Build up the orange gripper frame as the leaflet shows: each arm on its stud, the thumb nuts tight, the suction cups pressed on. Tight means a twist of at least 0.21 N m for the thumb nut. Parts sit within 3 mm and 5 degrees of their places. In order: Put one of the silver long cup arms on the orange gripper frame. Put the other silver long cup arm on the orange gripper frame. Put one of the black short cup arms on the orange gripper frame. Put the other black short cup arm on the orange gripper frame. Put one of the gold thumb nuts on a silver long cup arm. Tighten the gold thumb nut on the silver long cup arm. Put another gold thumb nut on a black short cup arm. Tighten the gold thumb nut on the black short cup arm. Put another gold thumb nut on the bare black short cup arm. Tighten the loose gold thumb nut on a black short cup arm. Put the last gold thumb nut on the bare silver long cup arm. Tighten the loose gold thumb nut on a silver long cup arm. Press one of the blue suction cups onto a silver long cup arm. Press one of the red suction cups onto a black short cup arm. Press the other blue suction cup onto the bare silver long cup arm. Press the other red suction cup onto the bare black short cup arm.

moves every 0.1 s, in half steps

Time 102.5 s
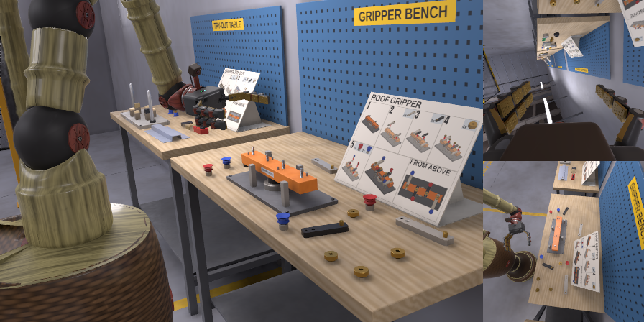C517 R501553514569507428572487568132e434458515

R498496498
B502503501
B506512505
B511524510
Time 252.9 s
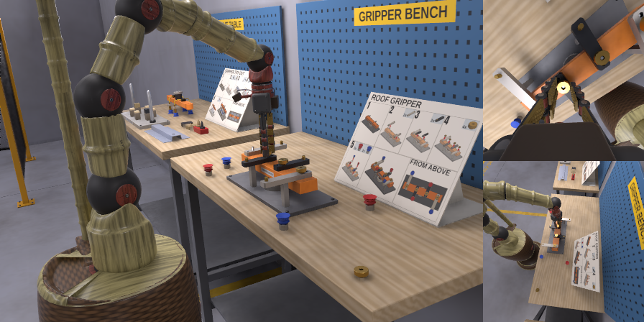C517 R512602607500600500471500404028e441494541

R498498502502612500500
R498498500502612500500
R498498500502612500500
R498498500502612500500
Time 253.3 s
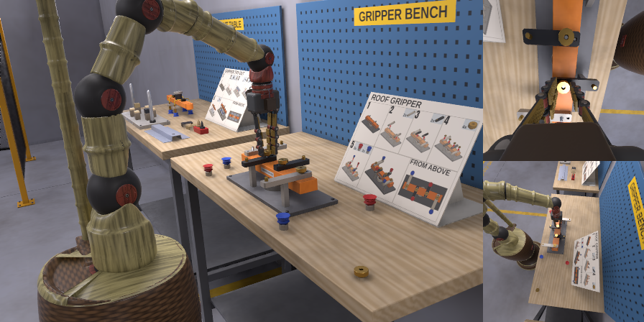C517 R512602607499600500414499449028e442494541

R498498500500612500500
R498498500500612500500
R498498500502610498500
R498498500502604498510
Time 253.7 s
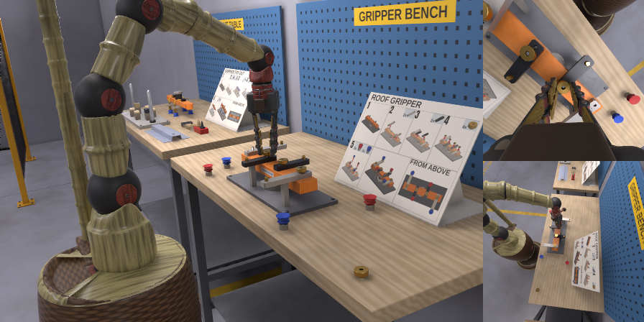C517 R512602607500600500408500538028e442494541

R498498500500570500508
R498498500500534500500
hold
hold
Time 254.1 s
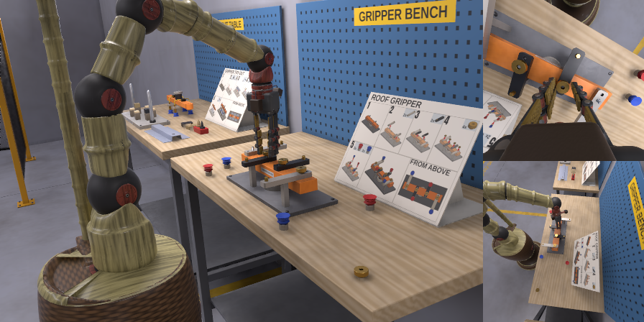C517 R512602607500600500419500559036e442494541

hold
hold
hold
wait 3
R501496496
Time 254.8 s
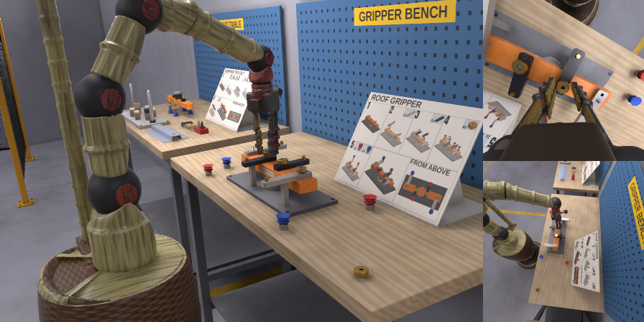C517 R512602607500600500419500559036e441494541

R501498494
hold
hold
hold
R498496498500452500500
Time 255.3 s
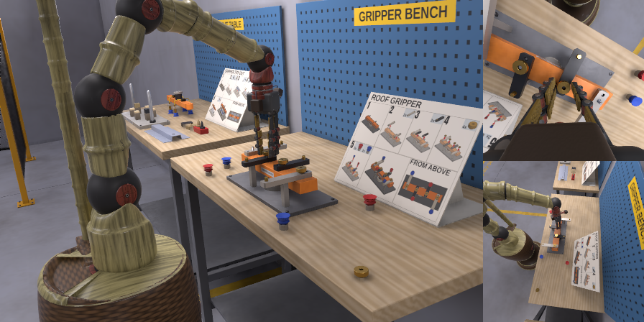C517 R512602607500600500419500559036e442494541

R499496496500404500500
R499496496500388500500
R498496498500386500500
R498496498500384500500
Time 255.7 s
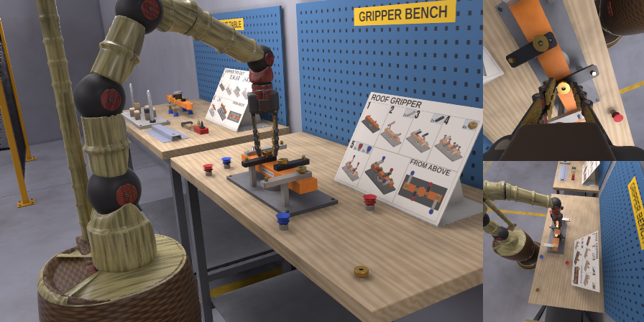C517 R512602607500600500401500485036e441494541

R498496498500384500500
R499496496500386500500
R500496498500386500500
R500496498500386500500
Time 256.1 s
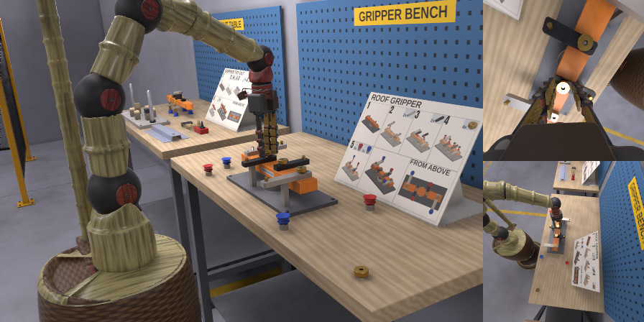C517 R512602607500600500439500421036e441494541

R498498498500384500500
R499498496500384500500
R499496496500386500500
R500496498500386500500
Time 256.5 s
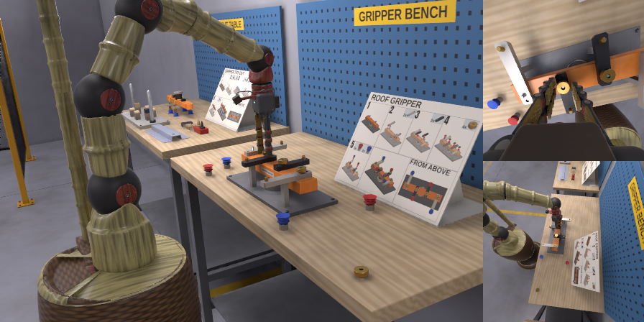C517 R512602607500600500533500405036e441494541

R500496498500386500500
R498496498500386500500
R498496498500384500500
R498496498500384500500
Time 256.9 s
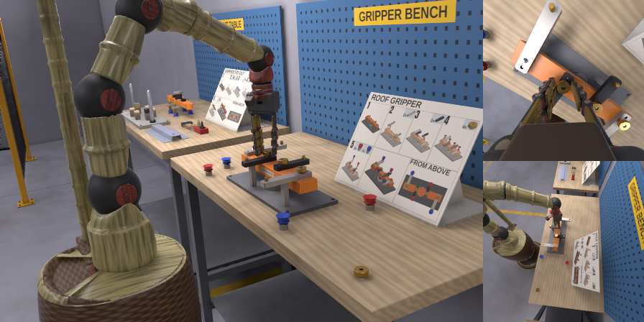C517 R512602607500600500593501464036e441494541

R498498498500386500500
R499498496500386500500
R499496496500386500500
R500496498500384500500
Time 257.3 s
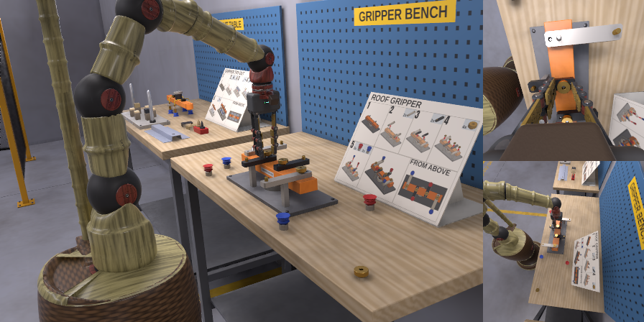C517 R512602607499600500588501548036e441494541

R500496498500384500500
R498498498500386500500
R498496498500392498478
R498496498502428500500
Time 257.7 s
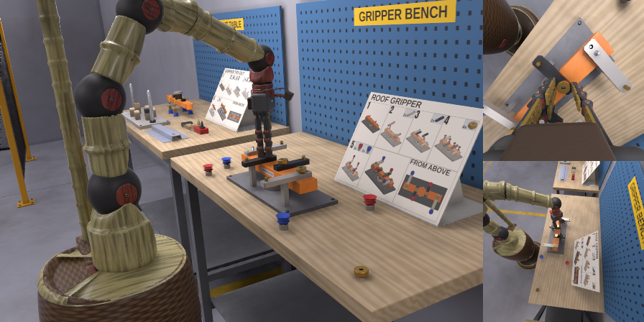C517 R512602607500600500521500598036e441494541

R499496496502468500500
R499498496500490500500
hold
hold
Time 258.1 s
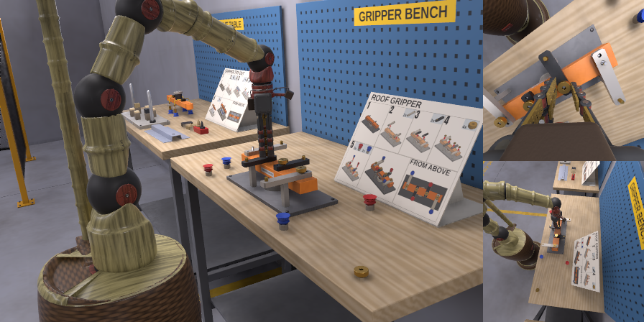C517 R512602607499600500506500600029e441494541

hold
hold
hold
R499496496500548500500
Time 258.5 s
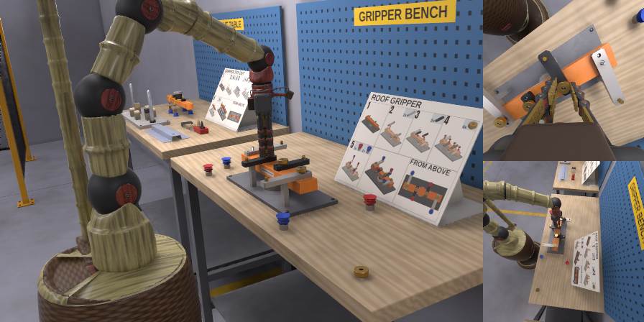C517 R512602607499600500506500600028e441494541

R499496496500598500500
R499496496500616500500
R499496496500616500500
R499496496500616500500
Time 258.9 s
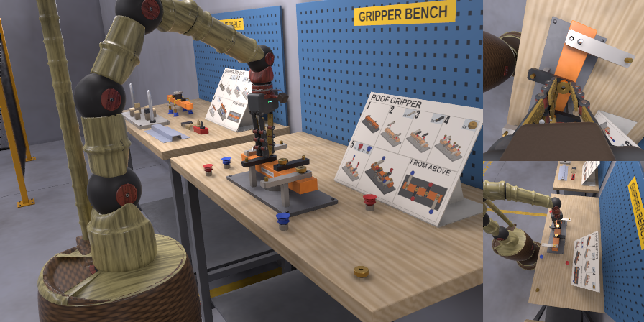C517 R512602607499600500575500566028e441494541

R499496496500616500500
R499496496500616500500
R499496496500616500500
R499496496500618500500
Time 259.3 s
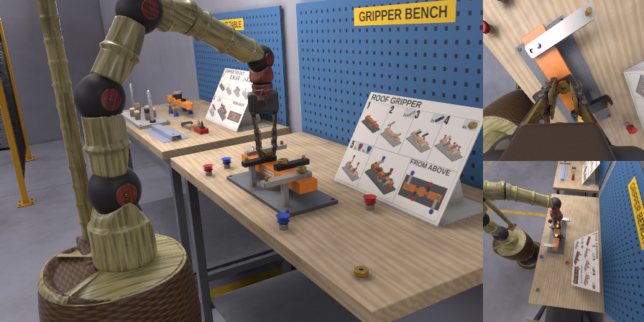C517 R512602607499600500599501485028e441494541

R499496496500618500500
R499496496500616500500
R499496496500616500500
R499496496500616500500
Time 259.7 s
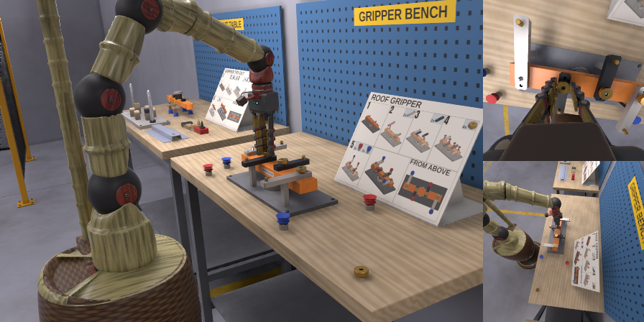C517 R512602607500600500552501415028e441494541

R499496496500616500500
R499496496500618500500
R499496496500618500500
R499496496500616500500
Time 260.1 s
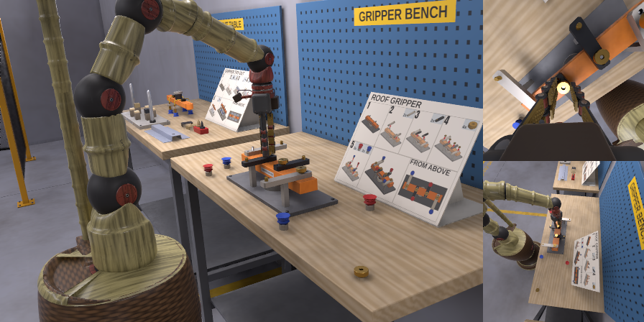C517 R512602607500600500468500405028e441494541

R499496496500616500500
R498496498500616500500
R498496498500616500500
R499496496500616500500
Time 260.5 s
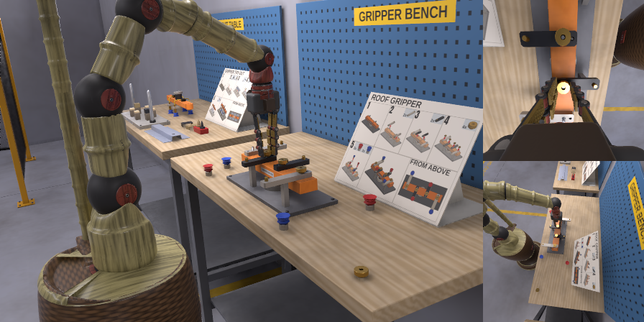C517 R512602607500600500407500464028e441494541

R499496496500616500500
R499496496500616500500
R499496496500608500510
R501496496500572500508
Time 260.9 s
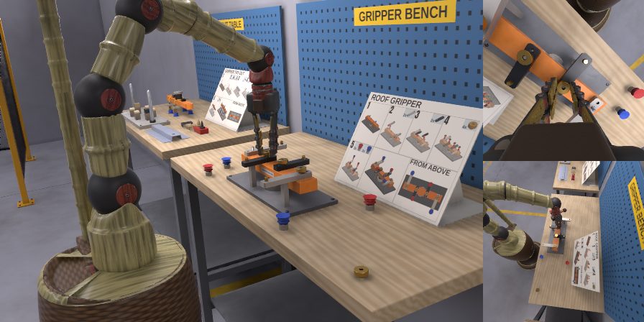C517 R512602607500600500412500547028e441494541

R501496496500532500500
R501496496500510500500
hold
R498498498
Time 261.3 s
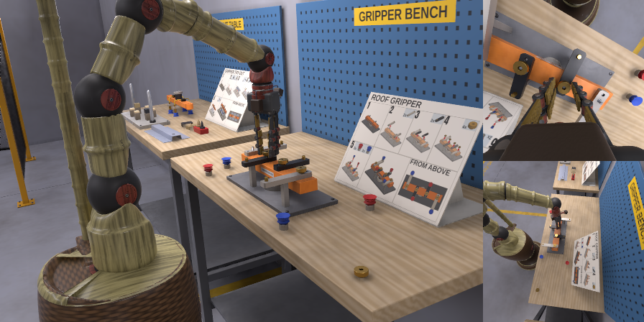C517 R513602606499600500420499560036e442494541

hold
hold
hold
R498496498500452500500
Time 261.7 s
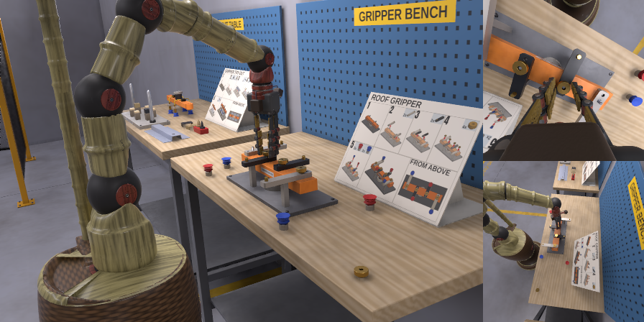C517 R512602607499600500420500559036e442494541

R498496498500404500500
R498496498500386500500
R500496498502384500500
R500496498502384500500
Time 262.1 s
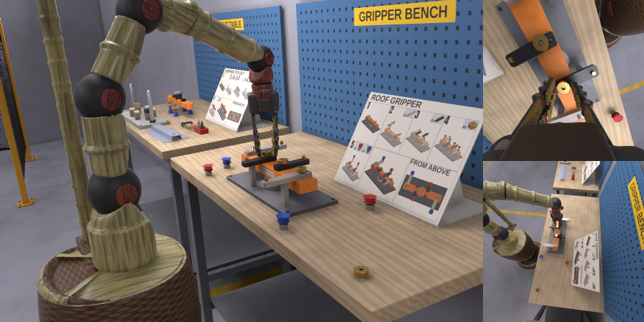C517 R512602607499600500401499484036e442494541

R499496496500386500500
R499498496500386500500
R498498498500386500500
R498496498500386500500
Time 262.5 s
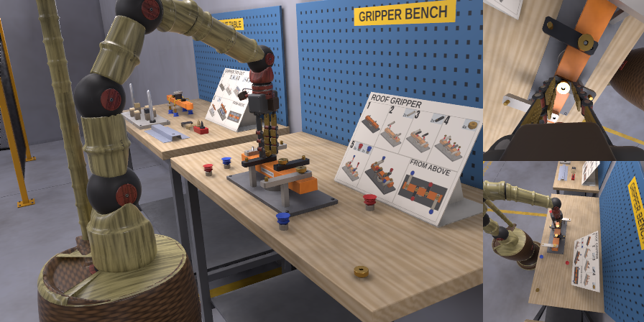C517 R512602607499600500439500420036e442494541

R498496498500384500500
R500496498500384500500
R501496496500386500500
R499496496500386500500
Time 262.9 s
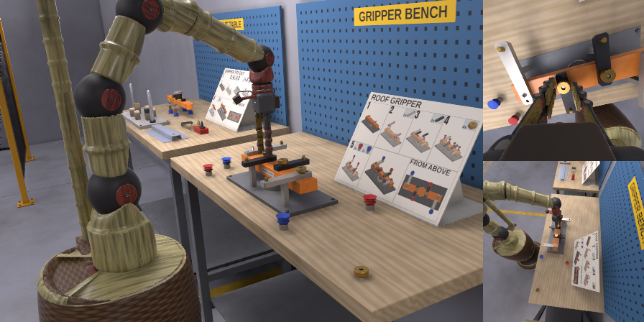C517 R512602607499600500522500402036e442494541

R498498498500386500500
R498498498500384500500
R498496498500384500500
R498496498500386500500
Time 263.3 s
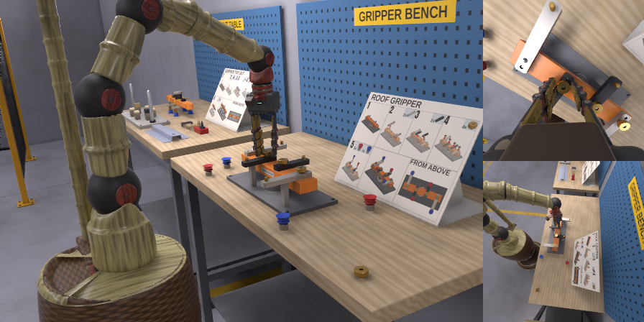C517 R512602607499600500593501464036e441494541

R500496498500386500500
R500498498500386500500
R499498496500386500500
R499496496500384500500
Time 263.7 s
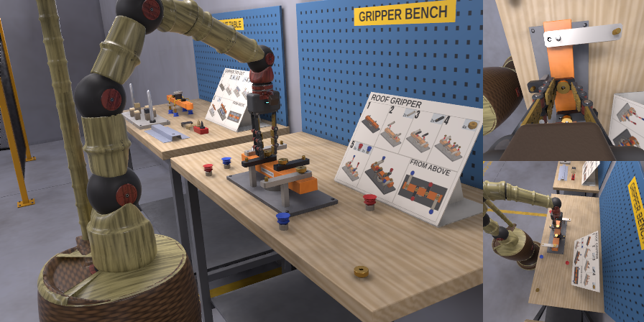C517 R512602607499600500588501548036e442494541

R498496498502384500500
R498496498502386500500
R498496498500392500478
R500496498500428500500
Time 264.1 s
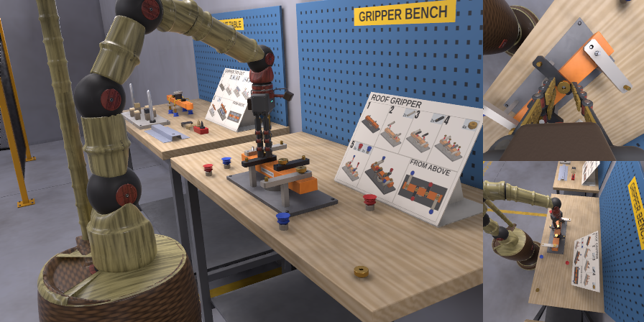C517 R512602607499600500531500595036e442494541

R500498498500468500500
R499498496500490500500
hold
hold
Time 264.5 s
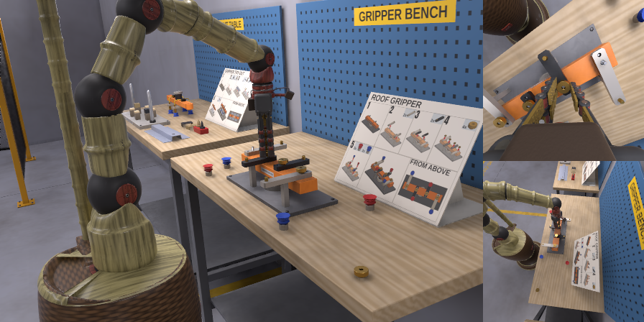C517 R513602607499600500506500600028e442494541

hold
hold
R499496496500548500500
R499496496500598500500
